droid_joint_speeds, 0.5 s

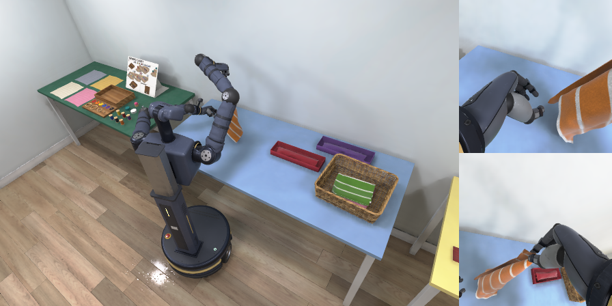R joints 145 18 -108 73 88 -106 81, 556 -167 473, 15 -14 -98, 72 -66 21, 0, tips 15 38 126, 17 51 126, 6 45 63, -11 43 56, -22 42 51. L joints 86 31 -87 105 49 -46 115, 582 -62 148, 3 -78 -63, -99 -11 8, 12, tips 16 -28 123, 16 -65 125, 6 -44 72, -10 -40 65, -21 -40 58. Torso joints 580. Base. Camera -918 -794 1336, 66 30 -69, 32 -94 -10

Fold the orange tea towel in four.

[0.00, 0.00, 0.00, 0.00, 0.00, 0.00, 0.00, 1.00, 0.000, 0.000, 0.000, 0.000, 0.000, 0.000, 0.000, 0.000, 0.000, 0.000, 0.000, 0.000, 0.000, 0.000, 0.000, -0.06, -0.06, -0.02, -0.14, -0.03, 0.23, -0.07, 0.81, -0.001, 0.007, 0.001, -0.001, -0.008, 0.001, 0.000, 0.000, 0.004, 0.000, 0.000, 0.004, 0.000, 0.001, 0.004, -0.001, 0.000, 0.000, 0.000]
